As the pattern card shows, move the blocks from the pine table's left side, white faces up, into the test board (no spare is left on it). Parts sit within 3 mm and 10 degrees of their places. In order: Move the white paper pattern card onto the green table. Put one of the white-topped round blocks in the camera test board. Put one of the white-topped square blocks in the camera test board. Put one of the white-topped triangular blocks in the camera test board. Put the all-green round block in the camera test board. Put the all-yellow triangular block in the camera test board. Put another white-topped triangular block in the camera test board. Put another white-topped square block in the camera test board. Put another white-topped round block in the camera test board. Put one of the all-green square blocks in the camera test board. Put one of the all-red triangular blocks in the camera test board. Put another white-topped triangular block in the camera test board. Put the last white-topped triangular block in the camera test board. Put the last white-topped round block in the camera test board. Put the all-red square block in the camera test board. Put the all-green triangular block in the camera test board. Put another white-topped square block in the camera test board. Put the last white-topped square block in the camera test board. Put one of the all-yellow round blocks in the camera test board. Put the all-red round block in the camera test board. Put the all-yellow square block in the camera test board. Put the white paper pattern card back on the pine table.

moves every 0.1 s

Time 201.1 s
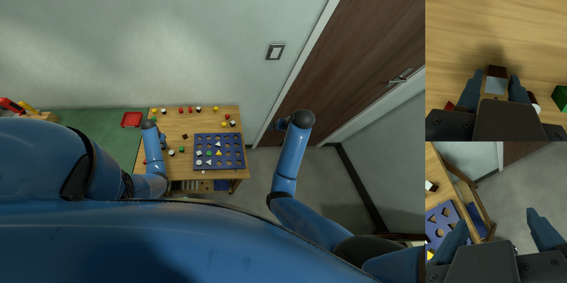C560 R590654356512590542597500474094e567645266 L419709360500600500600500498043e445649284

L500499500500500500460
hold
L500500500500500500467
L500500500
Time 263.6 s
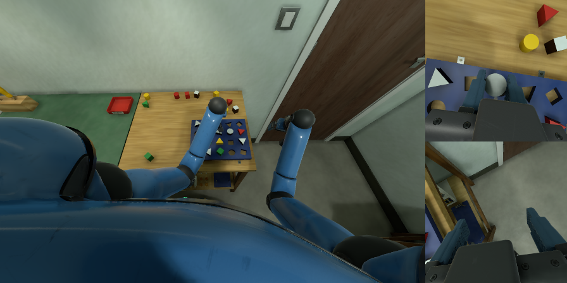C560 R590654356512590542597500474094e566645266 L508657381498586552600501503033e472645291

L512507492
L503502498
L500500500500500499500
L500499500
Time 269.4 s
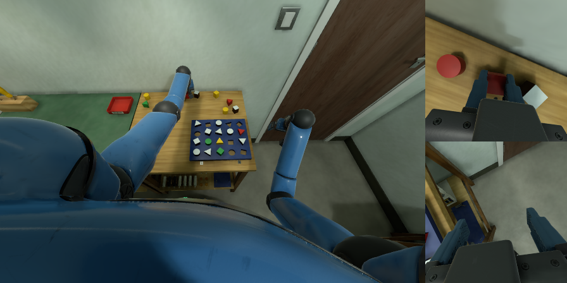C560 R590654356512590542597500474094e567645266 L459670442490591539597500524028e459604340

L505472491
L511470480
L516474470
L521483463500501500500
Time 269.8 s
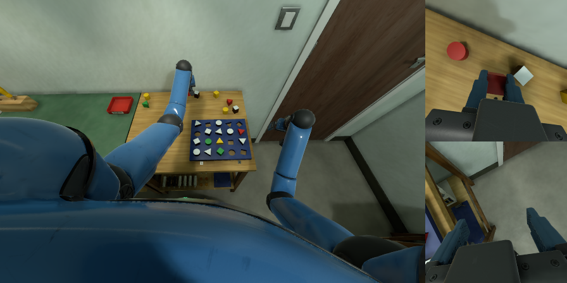C560 R590654356512590542597500474094e567645266 L464657434490591540597500524028e461616332

L524492459
L525498456499501500500
L525500456
L526501456
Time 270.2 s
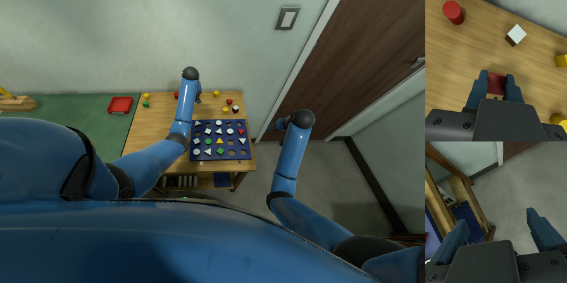C560 R590654356512590542597500474094e567645266 L474655415491591540597500522028e465630318

L526501456499501500500
L526501456
L526501456500501500500
L525501456
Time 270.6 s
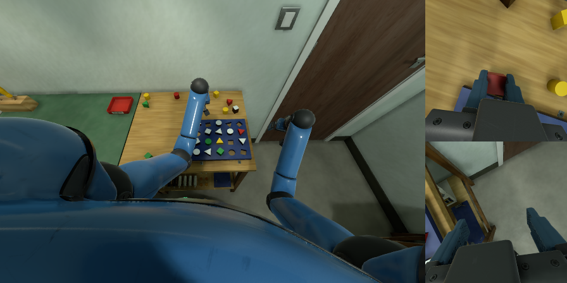C560 R590654356512590542597500474094e567645266 L486655396492591541598500521028e468639305

L525502457499501500500
L521506463
L516510472
L510509485
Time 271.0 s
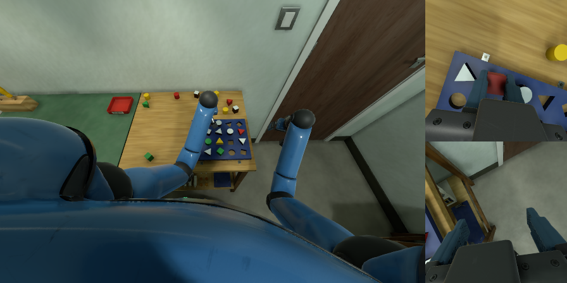C560 R590654356512590542597500474094e567645267 L495657380492591540598500520028e470644294

L503504495
hold
hold
L500508500
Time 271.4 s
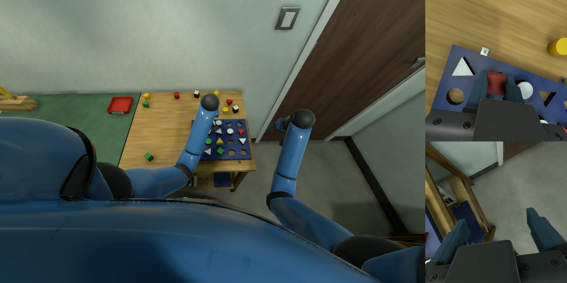C560 R590654356512590542597500474094e567645266 L496659378492591540598500520028e470645293

L500515499501500500500
L500516499
L500513500
L500511500
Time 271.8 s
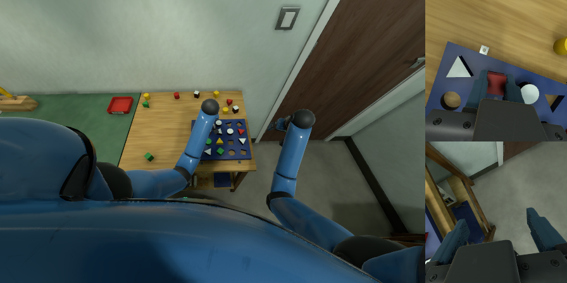C560 R590654356512590542597500474094e567645266 L496665378492591541598500520028e468646290

L500509500
L500505500
hold
L500500499
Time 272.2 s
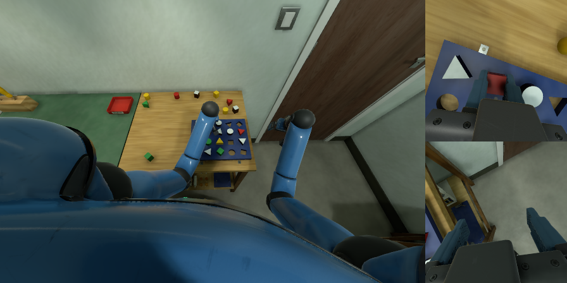C560 R590654356512590542597500474094e567645266 L496668379492591541598500520028e468646289

hold
hold
L500500500
L500500500500500500510
L500500500500500500507
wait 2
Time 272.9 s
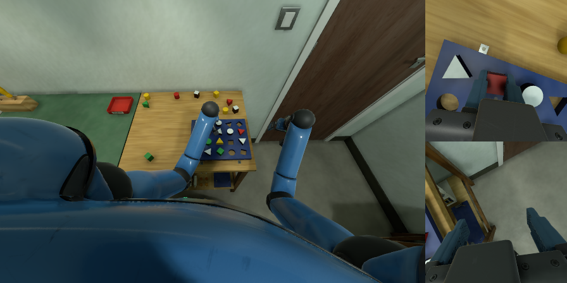C560 R590654356512590542597500474094e567645266 L496668378492591541598500520035e468646289

hold
hold
L500490500
L500474500
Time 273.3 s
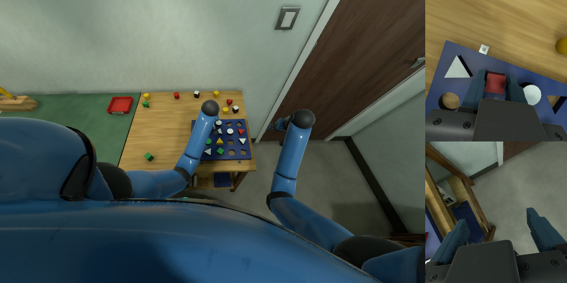C560 R590654356512590542597500474094e567645266 L496666378492591541598500520035e468646289

L489471505
L469482512499499500500
L455493517498498500513
L451499519498498500500
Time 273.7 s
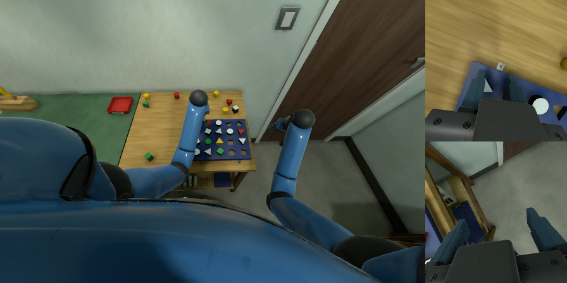C560 R590654356512590542597500474094e567645266 L481658384491592539598500522035e466644295

L450500520498498500500
L451499520498498500500
L451500519499498500500
L451500519499498500500
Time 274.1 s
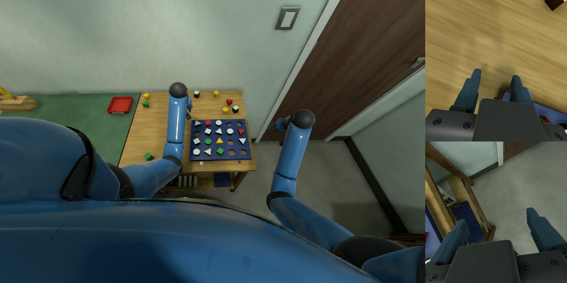C560 R590654356512590542597500474094e567645266 L462658392491593536597500524048e458642301

L451500520499498500500
L450500520499498499500
L450500519498497499500
L451499519
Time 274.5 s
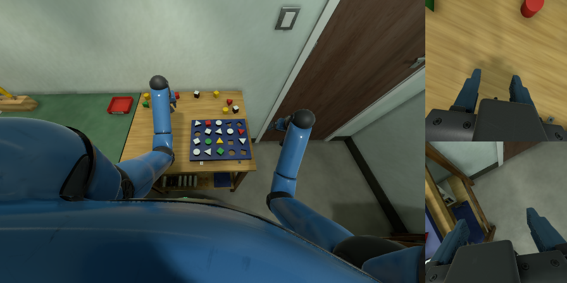C560 R590654356512590542597500474094e567645266 L437658402491594533596499528048e450637309

L451499519499498500500
L451499519498498500500
L451499519498498500500
L451499519499498500500
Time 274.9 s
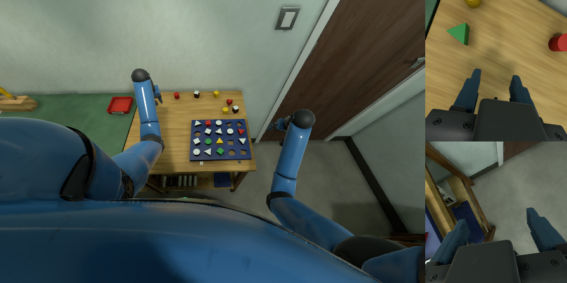C560 R590654356512590542597500474094e567645266 L417658410491595530595500530048e440629319

L451499520499498500500
L451499520499498500500
L459504516499498500500
L471511511
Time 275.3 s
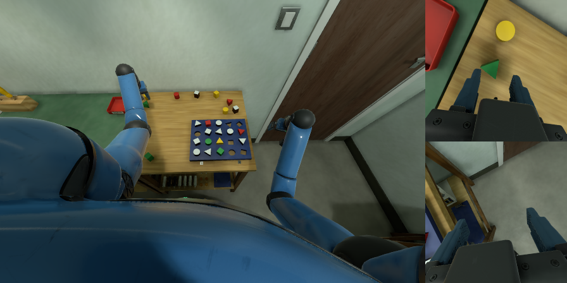C560 R590654356512590542597500474094e567645266 L395660419491596528594500533048e429617328

L484512507
hold
hold
hold
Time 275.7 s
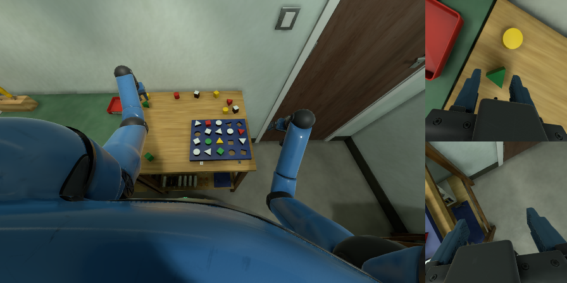C560 R590654356512590542597500474094e567645266 L392662420490595528594500533048e426614329

hold
hold
L499513501
L499524501
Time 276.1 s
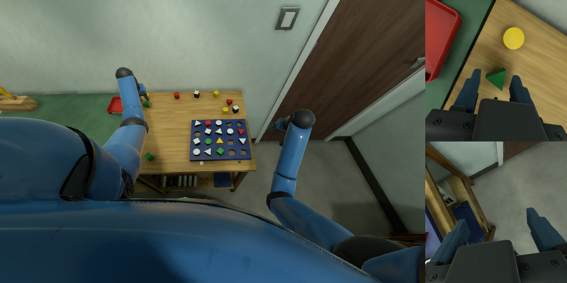C560 R590654356512590542597500474094e567645266 L392666420490596528594500533048e427614329

L500521500
L500512500
L500505500
hold
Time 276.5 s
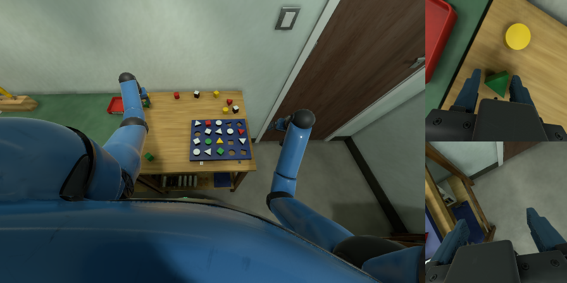C560 R590654356512590542597500474094e567645266 L392671420490595528594500533048e427614329

hold
L500500499500500500460
L500500499500500500460
L500500500500500500460
hold
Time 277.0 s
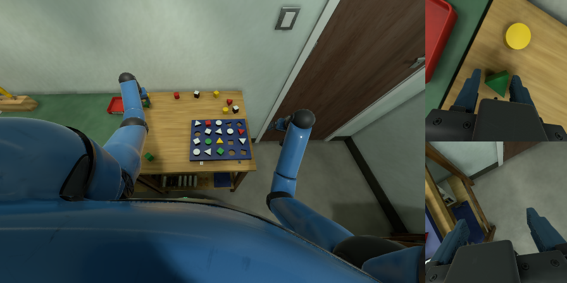C560 R590654356512590542597500474094e567645266 L392671420490595528594500533047e427614329

hold
L500499499500500500466
L501496499
L505483498
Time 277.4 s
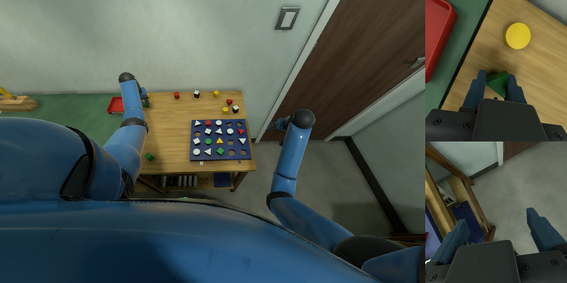C560 R590654356512590542597500474094e567645266 L392671420490595528594500533033e427614329

L512470497500501500500
L525468492500503500500
L538473488500505500500
L548484486499506500500
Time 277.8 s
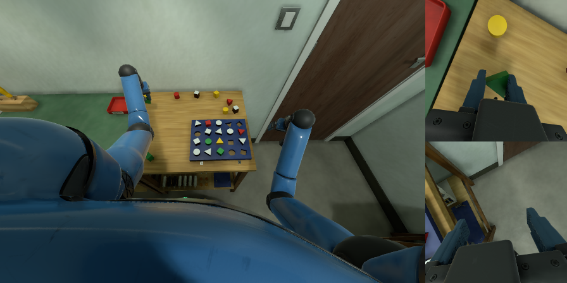C560 R590654356512590542597500474094e567645266 L400659417491595529595500530033e432620326

L551494485499507500500
L552499485499507499500
L552500484500506499500
L552500484500506500500
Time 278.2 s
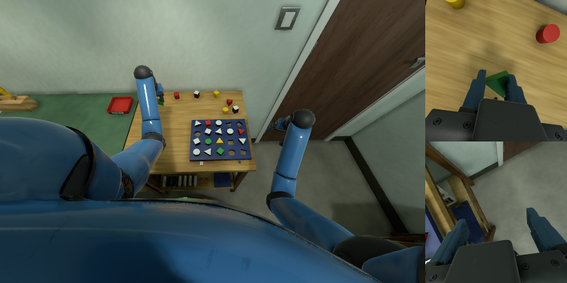C560 R590654356512590542597500474094e567645266 L425656410494595530598500520033e442629319

L553500484499507500500
L553500484499507499500
L552500485500507499500
L552501485500506500500
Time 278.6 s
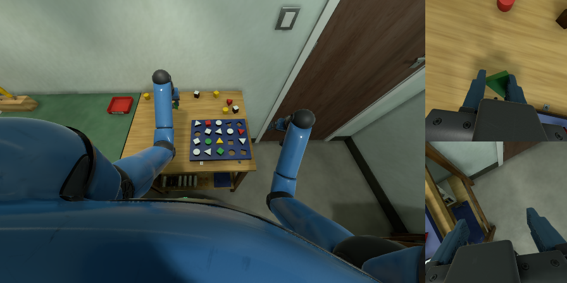C560 R590654356512590542597500474094e567645266 L449656403497595530600500509033e452635313

L552501484500506500500
L552500484500507500500
L551500484500507500500
L551499484499506499500
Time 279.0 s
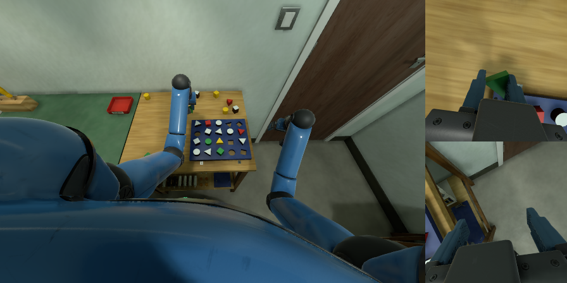C560 R590654356512590542597500474094e567645266 L472656396500595530600501499033e461638308

L551500484499506499500
L552500485500507500500
L552500485500507500500
L551499484500506499500
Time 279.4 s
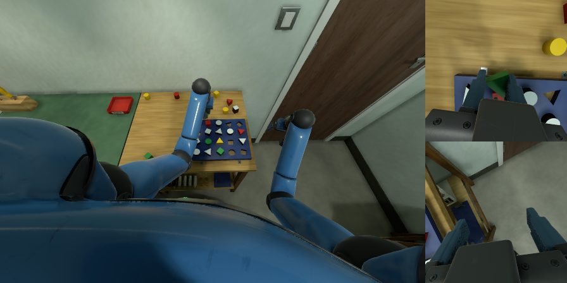C560 R590654356512590542597500474094e567645266 L492656390502596530600500491033e470638305

L551499484500506499500
L551500484500507500500
L549502485500507500500
L540506488500505499500
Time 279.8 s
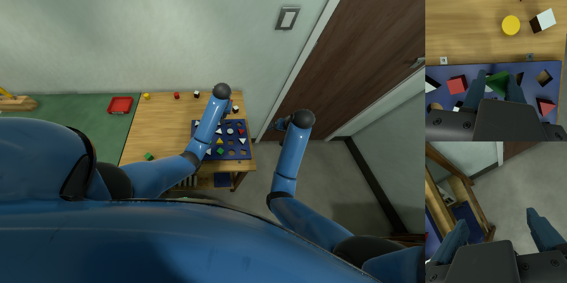C560 R590654356512590542597500474094e567645266 L515656382505596529598501481033e479637303

L529509491500503499500
L515506495500502500500
L504502499
hold
